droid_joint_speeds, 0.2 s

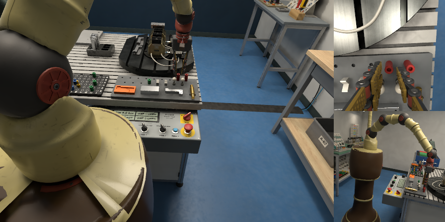R joints 36 47 26 61 0 45 -23, 614 -426 981, 0 0 -100, -23 -97 0, 28. Torso joints 410. Base. Camera -250 -154 1505, 72 -18 -67, -21 -98 4

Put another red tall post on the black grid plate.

[-0.01, 0.03, 0.00, -0.01, 0.00, -0.01, 0.01, 0.79, 0.000, 0.000, 0.000, 0.00]
